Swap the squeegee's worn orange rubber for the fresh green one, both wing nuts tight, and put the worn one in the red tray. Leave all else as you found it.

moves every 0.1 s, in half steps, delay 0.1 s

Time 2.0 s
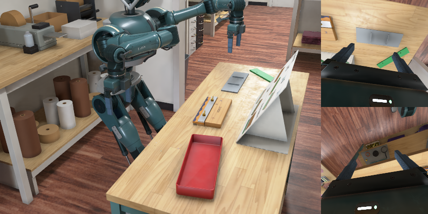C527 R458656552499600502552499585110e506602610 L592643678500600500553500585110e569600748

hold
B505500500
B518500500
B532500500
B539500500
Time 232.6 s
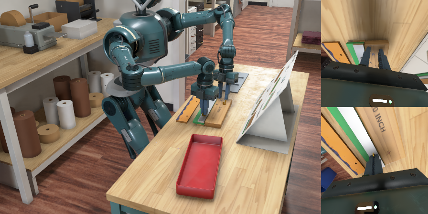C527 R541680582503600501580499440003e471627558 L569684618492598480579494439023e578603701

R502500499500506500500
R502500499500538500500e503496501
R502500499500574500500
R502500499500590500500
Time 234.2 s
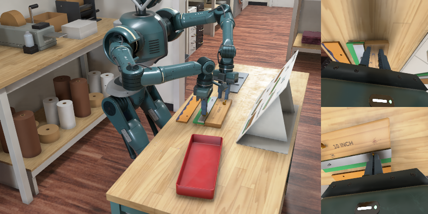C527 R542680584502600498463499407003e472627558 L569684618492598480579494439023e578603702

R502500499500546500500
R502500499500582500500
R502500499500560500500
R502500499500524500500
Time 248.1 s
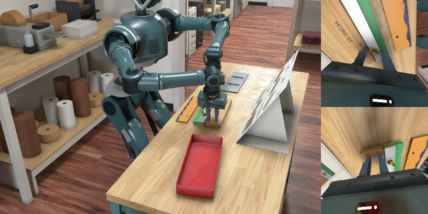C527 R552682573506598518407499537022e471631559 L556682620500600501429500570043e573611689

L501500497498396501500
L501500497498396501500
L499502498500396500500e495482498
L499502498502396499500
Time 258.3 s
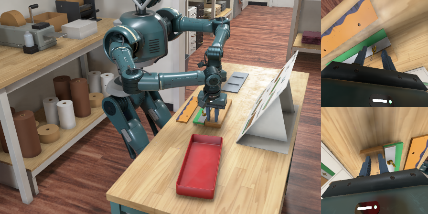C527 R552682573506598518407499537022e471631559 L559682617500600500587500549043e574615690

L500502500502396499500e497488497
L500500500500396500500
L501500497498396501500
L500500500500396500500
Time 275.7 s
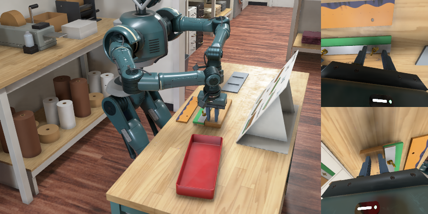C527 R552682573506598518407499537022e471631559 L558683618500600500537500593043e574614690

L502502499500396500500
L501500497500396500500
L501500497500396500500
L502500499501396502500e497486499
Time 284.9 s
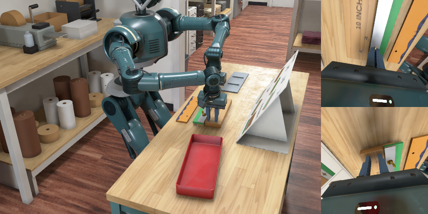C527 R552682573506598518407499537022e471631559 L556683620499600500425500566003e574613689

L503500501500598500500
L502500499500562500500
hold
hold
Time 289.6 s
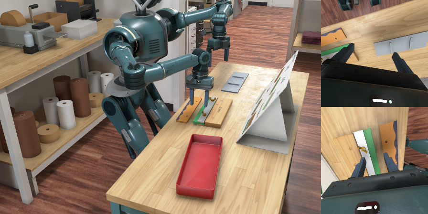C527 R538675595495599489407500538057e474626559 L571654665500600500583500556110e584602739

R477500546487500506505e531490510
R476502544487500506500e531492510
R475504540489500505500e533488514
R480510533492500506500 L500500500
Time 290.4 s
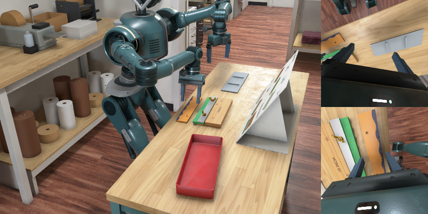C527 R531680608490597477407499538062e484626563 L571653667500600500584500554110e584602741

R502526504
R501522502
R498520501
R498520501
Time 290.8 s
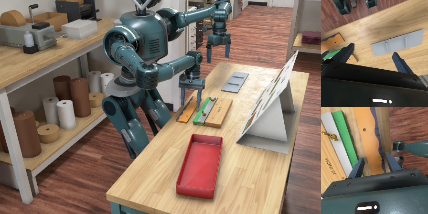C527 R531686609490597477407499538062e484628563 L571653667500600500584500554110e584602741

R499518498
hold
hold
R500500500
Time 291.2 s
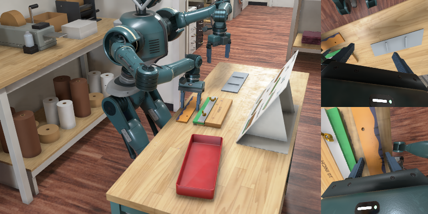C527 R531688609490597477407499538062e484630563 L571653667500600500584500554110e584602741

hold
R500500500500500500471
hold
hold
hold
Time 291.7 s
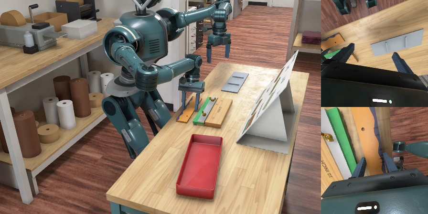C527 R531688609490597477407499538050e484630563 L571653667500600500584500554110e584602741

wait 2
R500490500
R502478499
R500468496
R496462491
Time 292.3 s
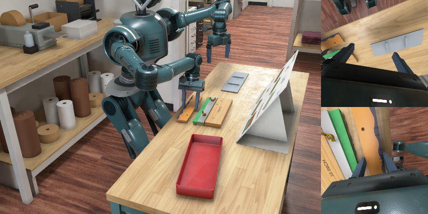C527 R531684608490597477407499538049e484628563 L571653667500600500584500554110e584602741

R491456480
R487452466
R487456453
R491466442
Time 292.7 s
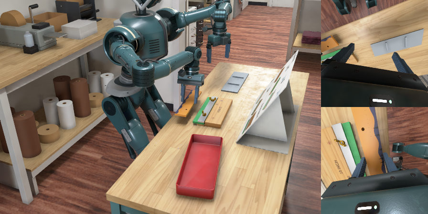C527 R529675603490597478407500538049e477623560 L571653667500600500584500554110e584602741

R498482428500498500500
R502492418
R506496413498496501500e455488488
R507498415
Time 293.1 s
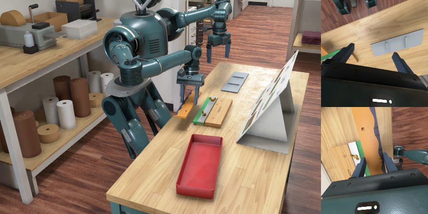C527 R529672587490597478407499536049e467621557 L571653667500600500584500554110e584602741

R505500412500498500500
R506500409499496498500
R505500410
R504500414498498501500
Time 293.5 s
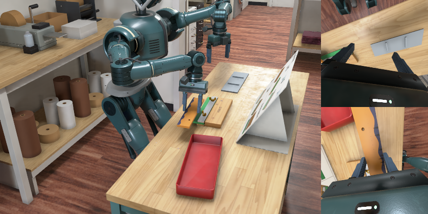C527 R530672565491597477406499533049e460621556 L571653667500600500584500554110e584602741

R504498412500498500500
R501496411500496500500
R500496410
R504498408497496499500
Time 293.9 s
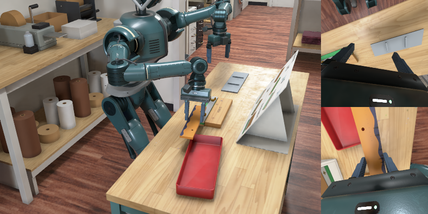C527 R531672546491597478405499532049e458621556 L571653667500600500584500554110e584602741

R506498409
R506498409499496498500
R506498409
R505498410498498501500
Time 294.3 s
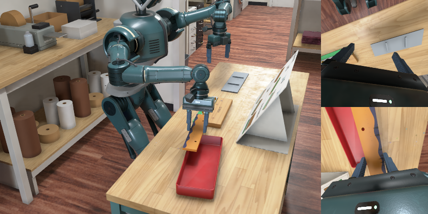C527 R532671528492597477404499529049e461621556 L571653667500600500584500554110e584602741

R504498414498496501500
R505502421
R506510436
R504516452
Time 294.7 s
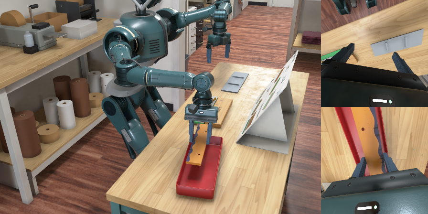C527 R532672510493597477404499527049e470621558 L571653667500600500584500554110e584602741

R505520458
R505520463
R502512477
hold
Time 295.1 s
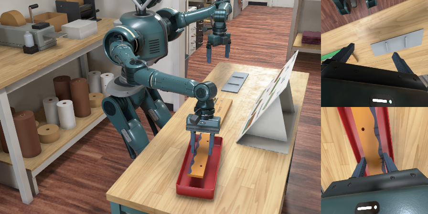C527 R533676501493597477404499527049e477622560 L571653667500600500584500554110e584602741

hold
hold
R501510502
R499522503
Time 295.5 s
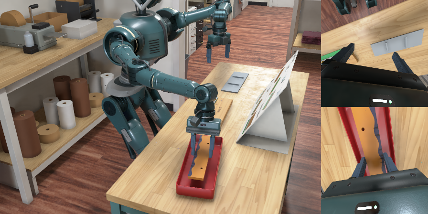C527 R533677501493597476404499527049e477623560 L571653667500600500584500554110e584602741

R499528503
R501528502
R503526501
R503524501
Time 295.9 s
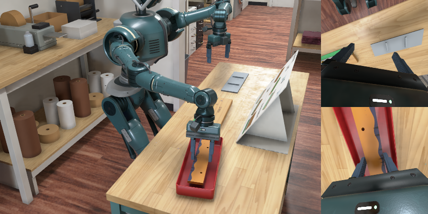C527 R533683501493597476404499527049e477625560 L571653667500600500584500554110e584602741

R503518501
R502510499
R500506500
R501506502
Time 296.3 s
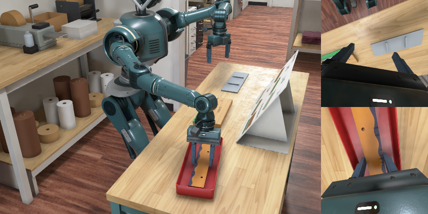C527 R533686501493597477404499527049e478627560 L571653667500600500584500554110e584602741

hold
R500500500
hold
hold
R500500500500500500517
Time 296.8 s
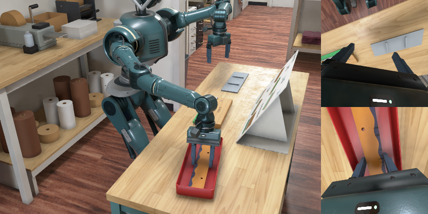C527 R533687501493597476404499527049e478627560 L571653667500600500584500554110e584602741

hold
hold
hold
R500498500
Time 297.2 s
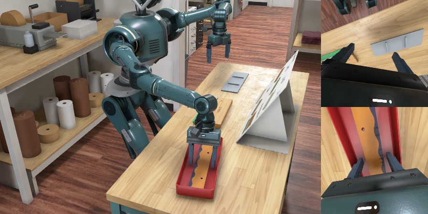C527 R533687501493597476404499527066e478627560 L571653667500600500584500554110e584602741

R501482502
R501466502
R498458501
R498458501
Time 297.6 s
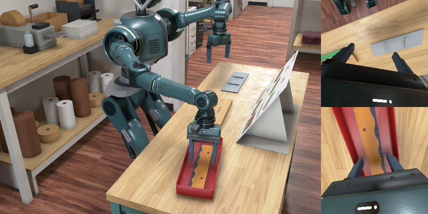C527 R533680501493597476404499527066e477624560 L571653667500600500584500554110e584602741

R499458498
R496460502500500500504
R490464522502500499500
R481470544505502497506e442482485 Le500498500
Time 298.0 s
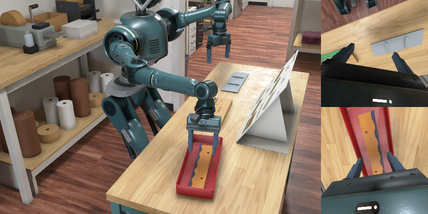C527 R533672503493597477404500527070e474621559 L571653667500600500584500554110e584602741

R475472560508504498500
R475474569508504498506
R476476573508504498500
R474478572508504498506
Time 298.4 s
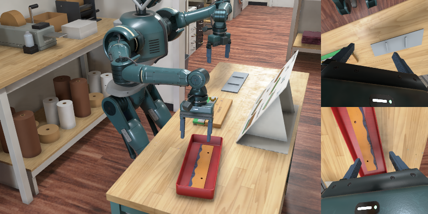C527 R527666517494598482405500530082e460618556 L571653667500600500584500554110e584602741

R473480570508504498500
R473482565510504498505
R477482566510504498500
R477480566510504498506
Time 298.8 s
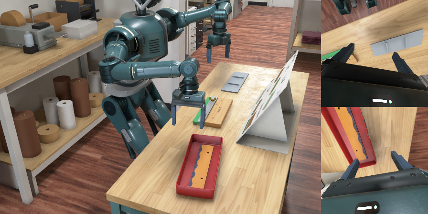C527 R521662531495599487405500533093e450618555 L571653667500600500584500554110e584602741

R477478570508504498500
R476478573508504498506
R475480571510504498500
R475480569510504498505
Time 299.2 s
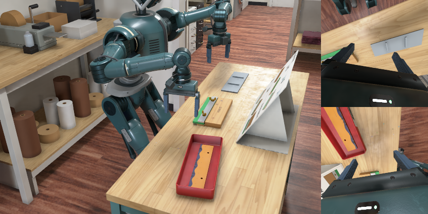C527 R515656548497600494407500536109e442618556 L571653667500600500584500554110e584602741

R475480569508504498500
R478482563508504498500
R487490539
R495498513
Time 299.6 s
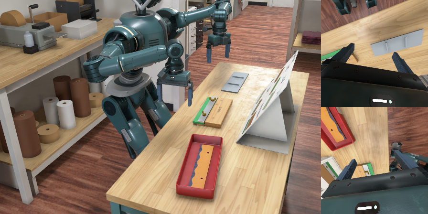C527 R512653559498600497407499538110e437617557 L571653667500600500584500554110e584602741

hold
hold
hold
hold
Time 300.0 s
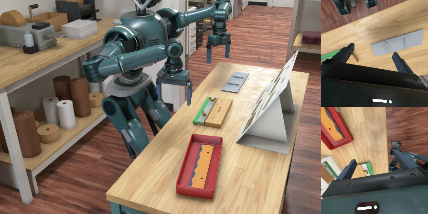C527 R512653559498600498407499538110e437617557 L571653667500600500584500554110e584602741

hold
hold
hold
hold
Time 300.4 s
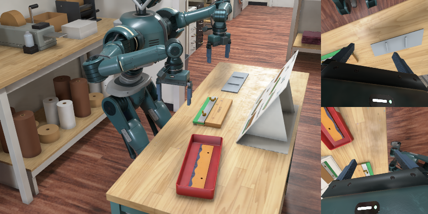C527 R512653559498600498407499538110e437617557 L571653667500600500584500554110e584602741

done
